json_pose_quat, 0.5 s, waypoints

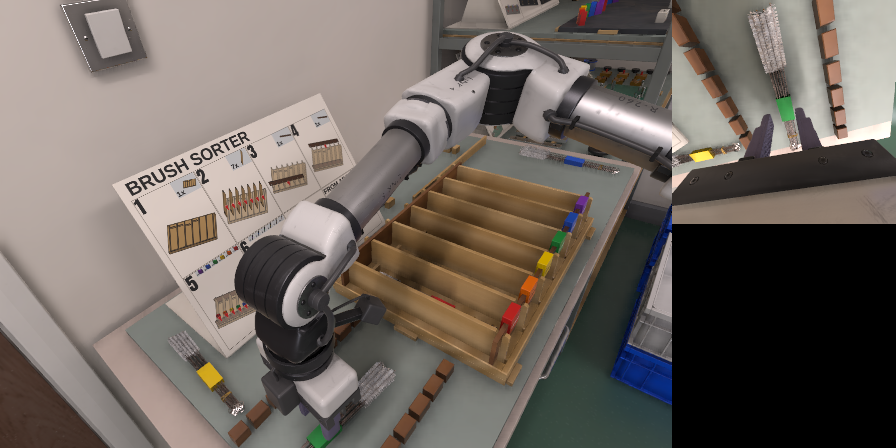R 615 311 858, 0 -1 -100, -100 10 0, 32. Base. Camera 404 451 1308, 58 -58 -58, -75 -65 -10
{"arm": {"position": [0.615, 0.311, 0.858], "rotation": [0.002, 0.672, -0.741, 0.004], "gripper": 0.032}, "base": [0.000, 0.000, 0.000]}

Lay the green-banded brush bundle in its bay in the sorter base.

{"arm": {"position": [0.613, 0.311, 0.828], "rotation": [-0.002, 0.672, -0.741, 0.000]}}
